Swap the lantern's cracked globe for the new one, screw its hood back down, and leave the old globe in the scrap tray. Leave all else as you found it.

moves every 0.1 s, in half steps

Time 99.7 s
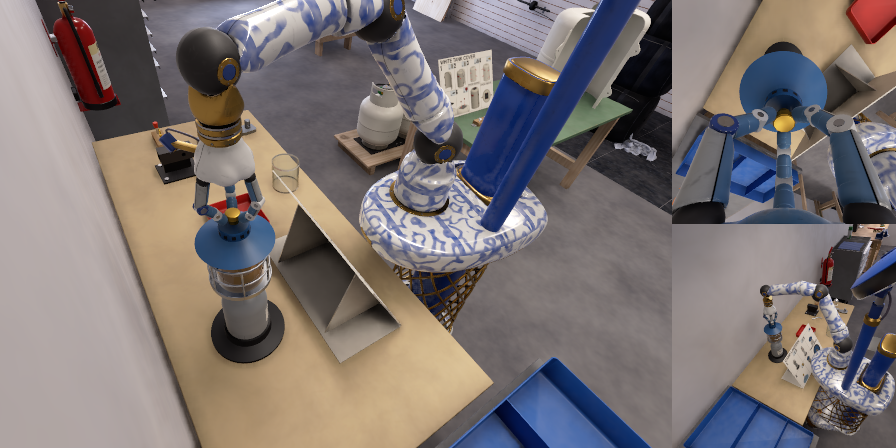C545 R469609360501600500572500570022t500481646i516510647m483509646e523544420

Rt500504499i495495498m506498498
hold
R500498500e495504505
R500498500e493504509
R500498500
hold
R500496500
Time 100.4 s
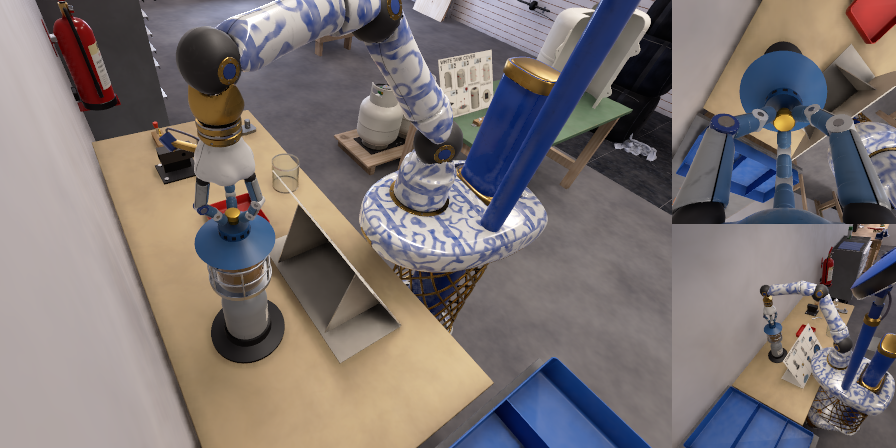C545 R469609360501600500572499570022t500481647i517510647m484510646e522544421

Rt500505498i493496497m506497497
R500500500i492495496m507496497
Rt500506498
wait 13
R500500500
hold
hold
Rt500503498i495497497m504498498
Rt500501500i499499500m501500500
Rt500499500i501500500m499500500
Rt500498500i501501500m499501500
Rt500498500i502501500m498501500
Rt500497500i502501500m498501500
Rt500497500i503502500m497502500
Rm498501500
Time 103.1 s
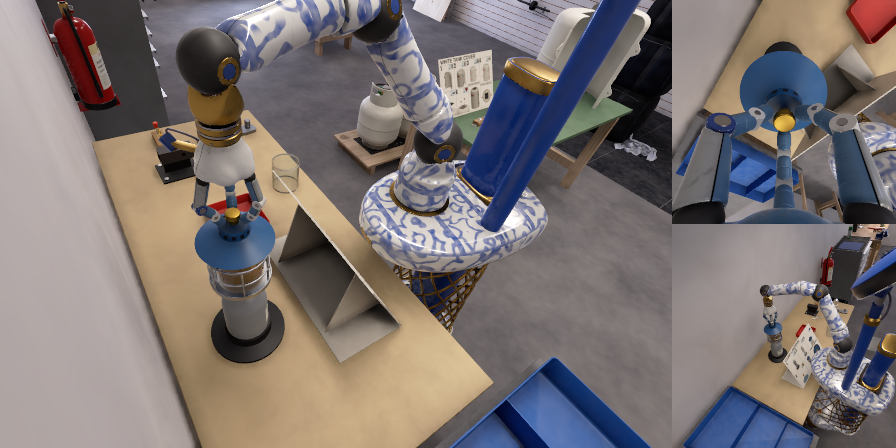C545 R469609360501600500572500570030t500477647i520512647m480512647e522544421

hold
Ri501500500
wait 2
R500500500500510500500
R500500500500534500500
R500498500500554500500
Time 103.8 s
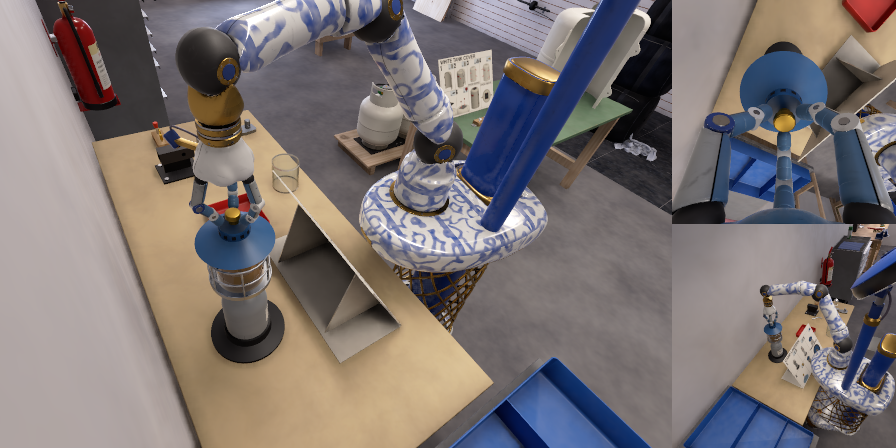C545 R469609360501600500582500557032t500476647i521512647m480512647e523544421

R500498500500560500500
R502500501500562500500
R501500502502562501500
R499498502502562501500
R500500500500562500500
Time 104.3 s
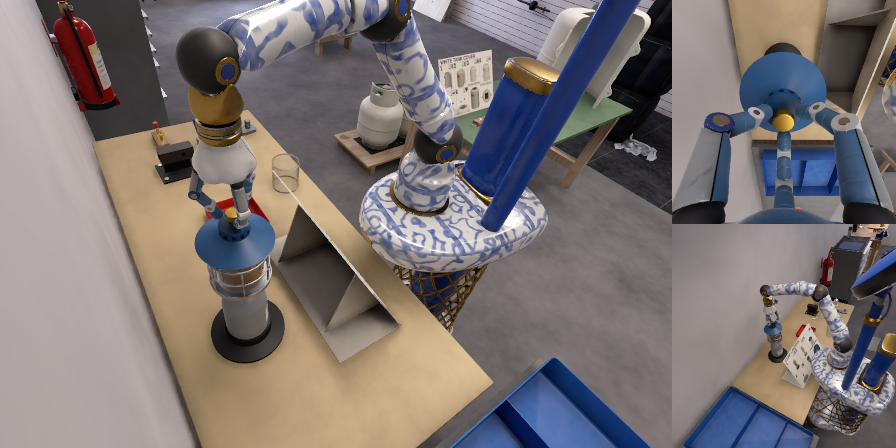C545 R469609361500600500600500502032t500476647i521512647m480512647e525543419

R501500498500562500500
R500500500499560502500
R500500500499560502500
R499498502500562500500
R500498500502562501500
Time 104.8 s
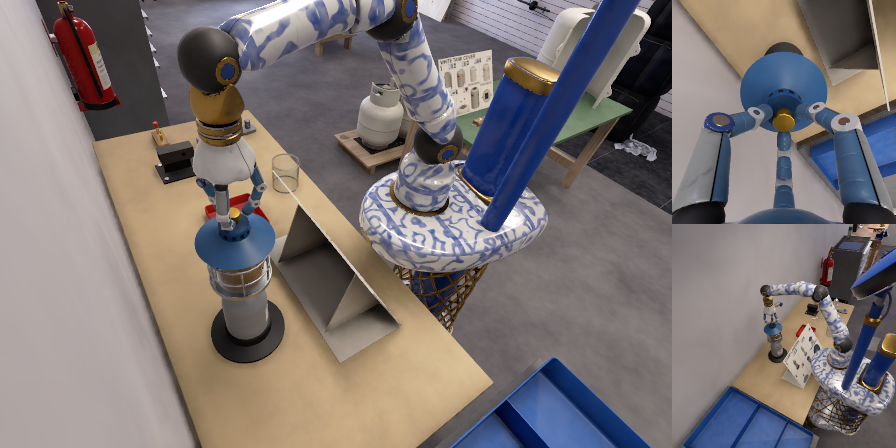C545 R469609361500600500585500447032t500476647i521512647m480512647e528542417

R500500500502562501500
R502500501500562500500
R499500502500562500500
R500500500500560500500
R500500500500560500500
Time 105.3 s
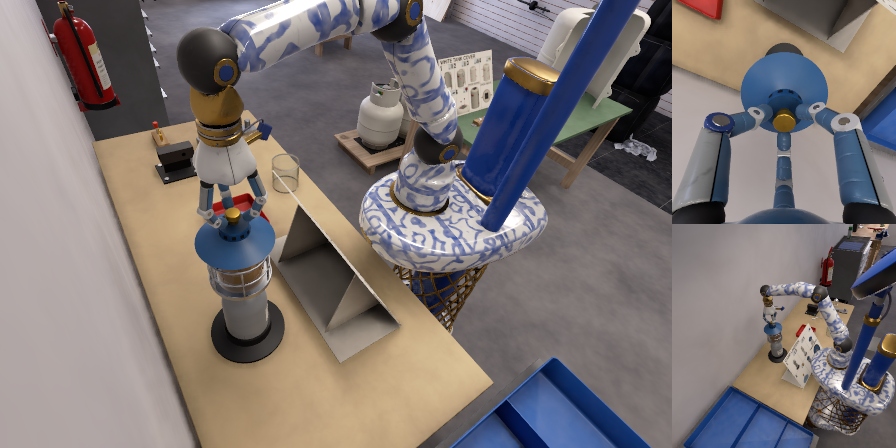C545 R469609361500600501542501409032t500476647i521512647m480512647e529541415

R500498500500562500500
R500498500500562500500
R501500498500562500500
R500500500500562500500
R498500501502562501500
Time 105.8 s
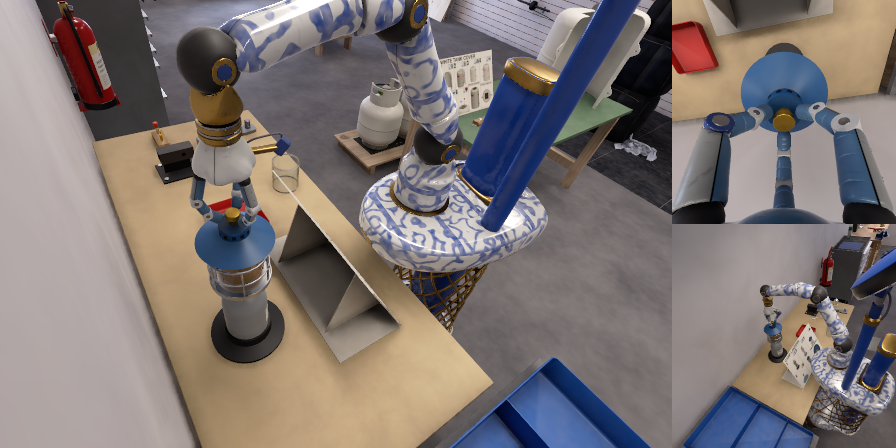C545 R469609361500600501485501401032t500476647i521512647m480512647e531541413

R500500500500560500500
R500500500500560500500
R500498500500562500500
R500500500500562500500
R500500500500552500500
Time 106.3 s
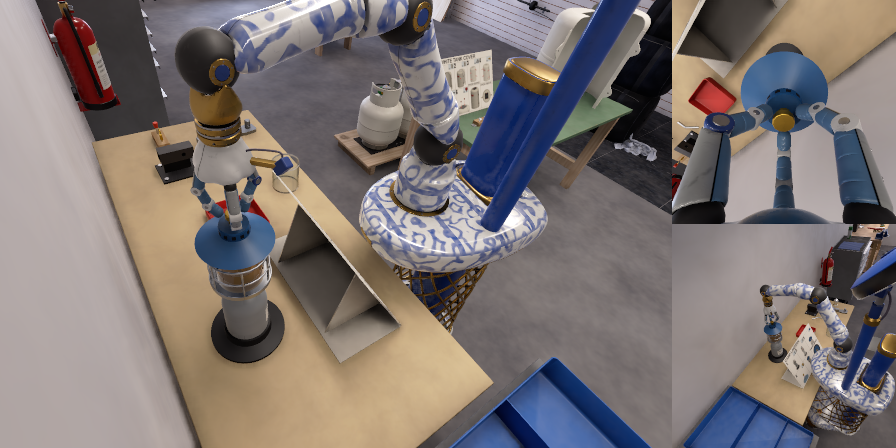C545 R469609361501600501434501425032t500476647i521512647m480512647e532541410

R499500502502528501500
hold
R500500500500500500500
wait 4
Rt500505500i495497500m504498500
hold
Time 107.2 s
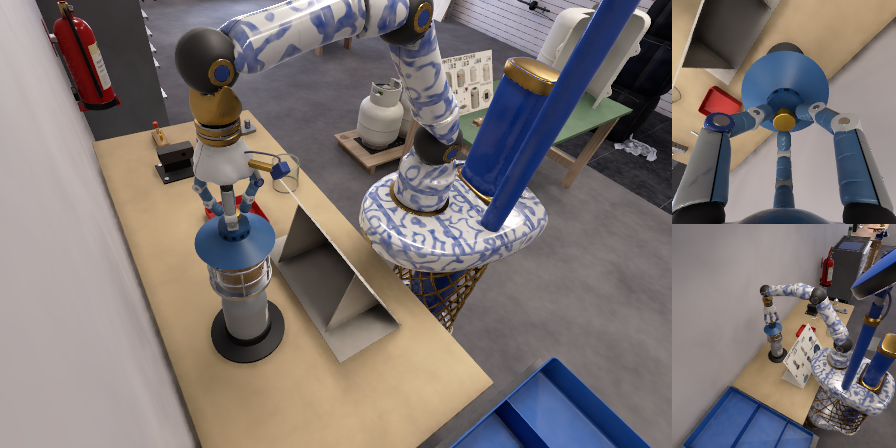C545 R469609361501600501428502430030t500477647i521512647m480512647e532541410

Rt500506500i494497499m504497500
Rt500501500i494497499m504497500
Ri499499499m505497500
Rt500504498i495497497m504498498
Rt500508496i490494495m508496495
Rt500507497i492496496m506497496
Rt500506498
R500498500i493496497
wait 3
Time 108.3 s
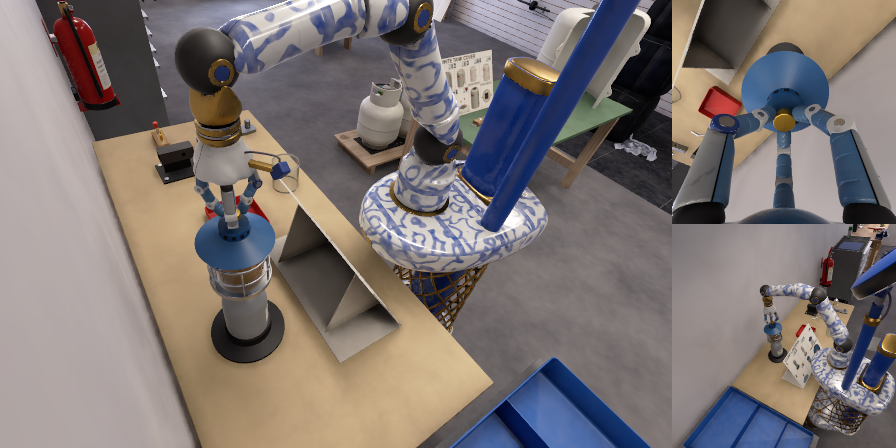C545 R469609361501600502428502430022t500481647i517510647m484509646e532541410

hold
R500498500500488500500
R500498500500458500500
R500498500500432500500
R500498500498420499500
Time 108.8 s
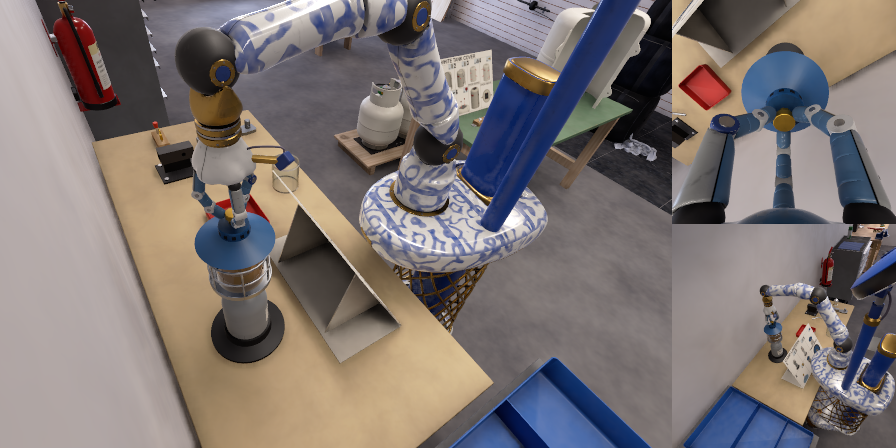C545 R469609361500600502457502410022t500481647i516510647m484509646e532541411

R500498500498420499500t500507497i492494496m507497497
R500498500500420500500i491494496m508496496
R500498500500420500500t500508497m509496496
R500498500498420499500
R500498500500420500500i491493495
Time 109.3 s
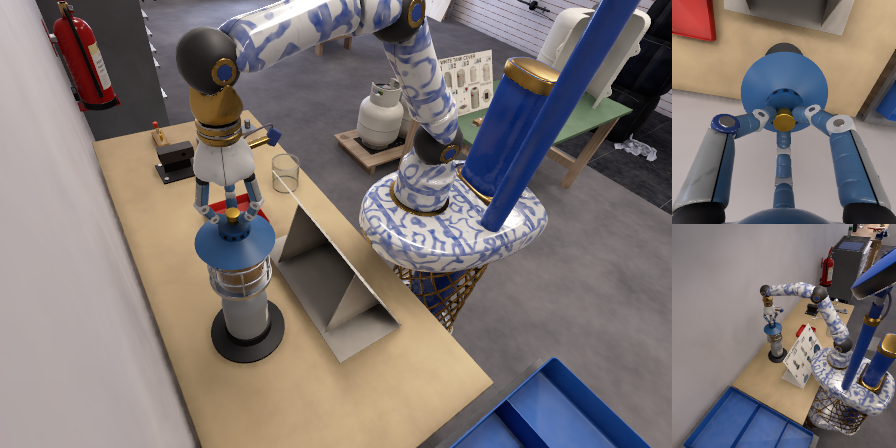C545 R469609361500600501531501405022t500482647i516510647m484509646e530541413

R501498498500422500500t500507497
R501498498500420500500
R502498501498420499500
R502498501500420500500
R502498501500420500500
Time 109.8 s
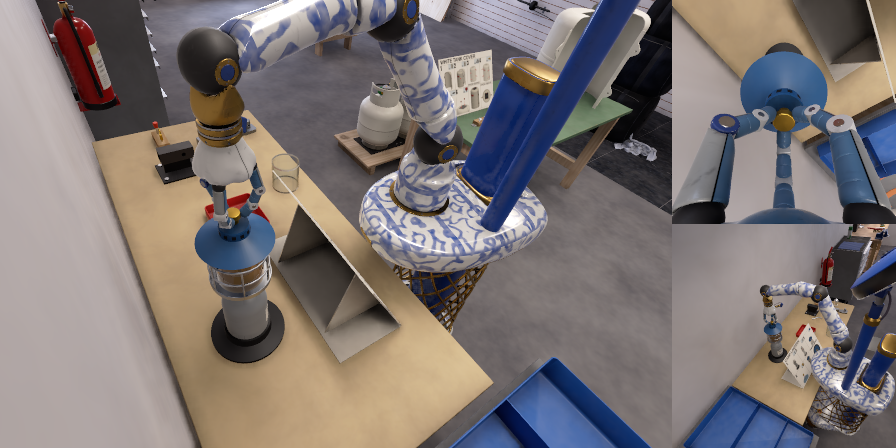C545 R469609361499600501587501451022t500481647i516510647m484509646e528541416

R502498501501420498500
R502498501501422498500
R500498500498422499500
R502498501498420499500
R502498501500420500500
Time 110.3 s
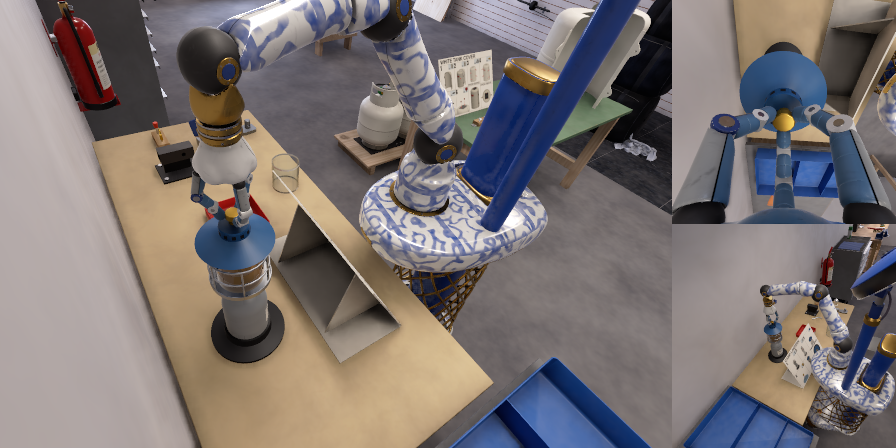C545 R469609360500600500597500523022t500481647i516510647m484509646e526543418

R500500500500420500500
R500498500498420499500
R500498500501432498500
R502498501500464500500
R502498501500490500500t500506498i493494497m508498497
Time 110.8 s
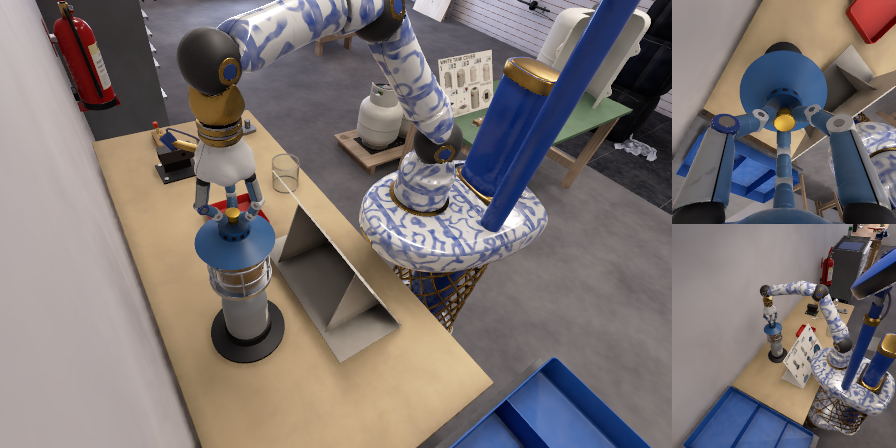C545 R469609360500600500572500570021t500481647i516510647m484509646e524544421

Rt500505498i494494497m506498497
Rt500506498m507498497
R500500500500500500500m506498498
R500498500i493495497
hold
Re494504507
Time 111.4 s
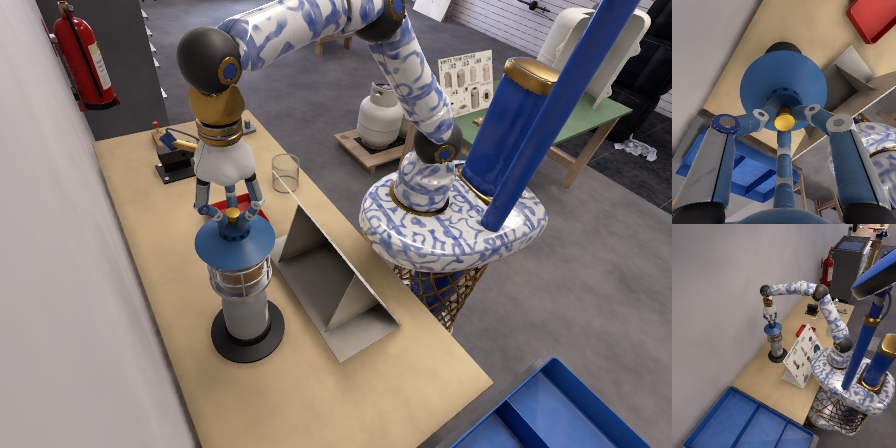C545 R469609360500600500571500570022t500481647i517510647m484510647e523544421

R500496500
hold
R500500500i492494496m507497497
Rm507496496
hold
hold
Rm507497497
hold
Rt500505498i493495496m506497497
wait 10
Rt500503498i496497498m503498498
Rt500501500i499500500m501500500
Rt500499500i501500500m499500500
Rt500498500i501501500m499501500
Rt500498500i502501500m498501500
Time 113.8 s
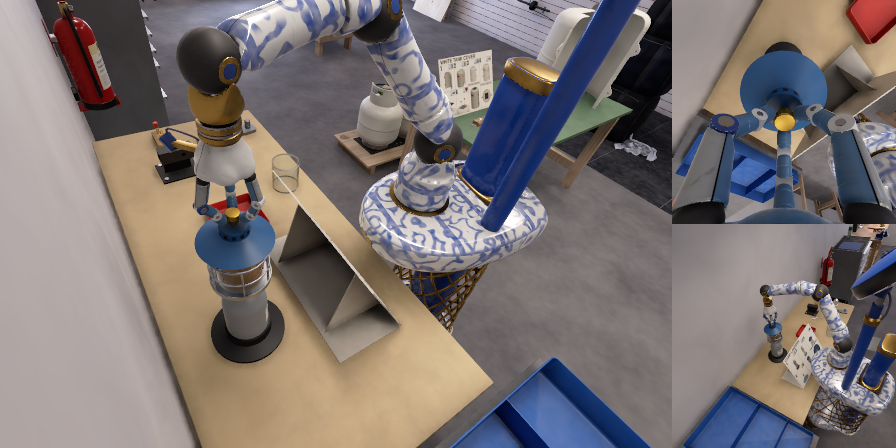C545 R469609360500600500571500570026t500479647i518511647m482511647e522544421

Rt500497500i502501500m498501500
Rt500496500i503501500m497502500
Rm498501500
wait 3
Rt500501500
Ri500500499
hold
hold
R500500500500510500500
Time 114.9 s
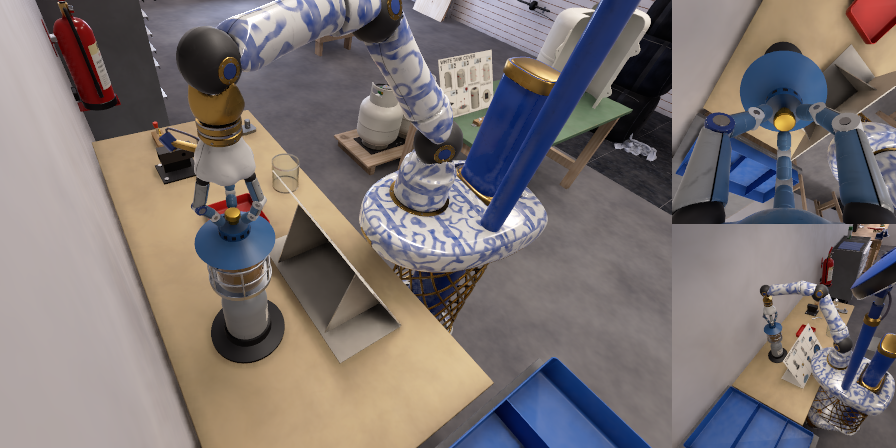C545 R469609360500600500571500570032t500476647i521512646m480512647e522544421

R500500500500534500500
R500500500500554500500
R499500502500560500500
R501500502500562500500
R502498501502562501500
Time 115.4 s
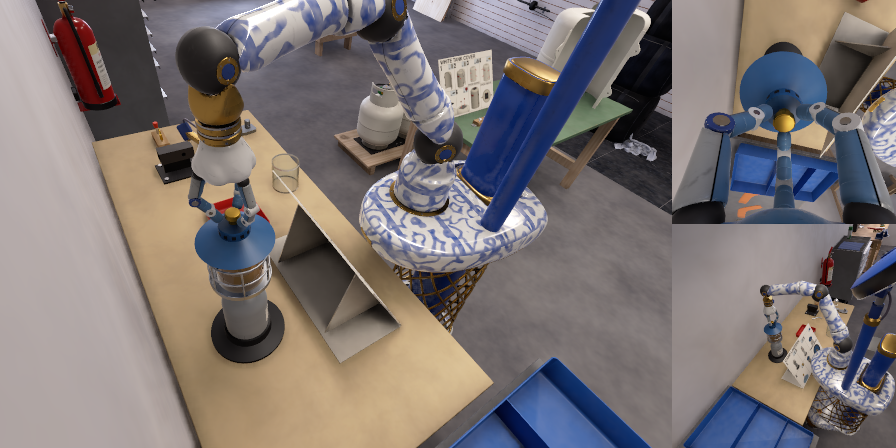C545 R469609361500600500595500531032t500476647i521512646m480512647e524543420

R500498500502562501500
R500500500500562500500
R500500500500562500500
R500500500499560502500
R500500500499560502500
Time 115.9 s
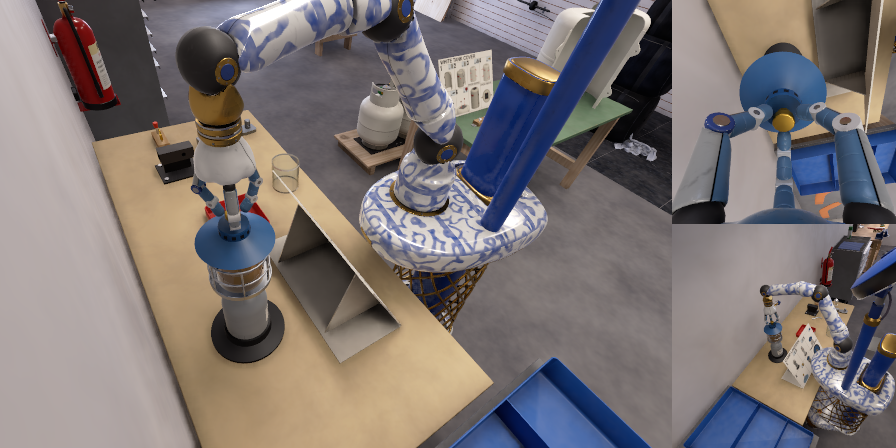C545 R469609361500600500597500474032t500476647i521512646m480512647e527542417

R499498502500562500500
R499498502502562501500
R500500500502562501500
R500500500500562500500
R500500500500562500500
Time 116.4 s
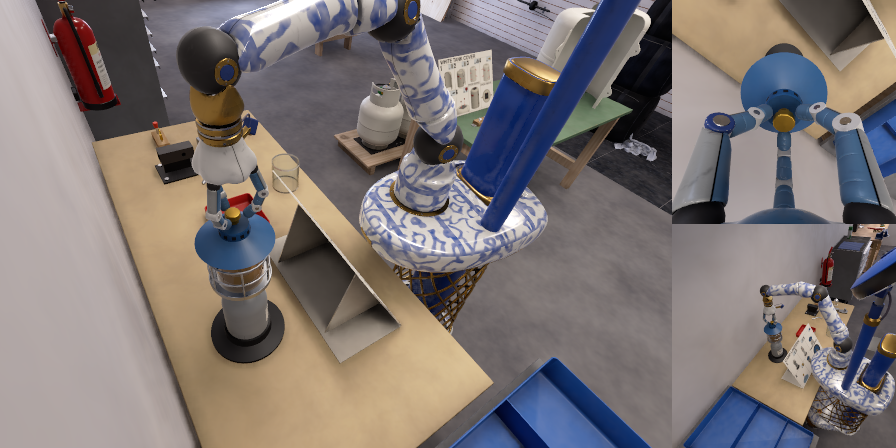C545 R469609361500600501566501425032t500476647i521512646m480512647e529541415

R502500501500560500500
R500500500500560500500
R500498500500562500500
R500498500500562500500
R500500500500562500500
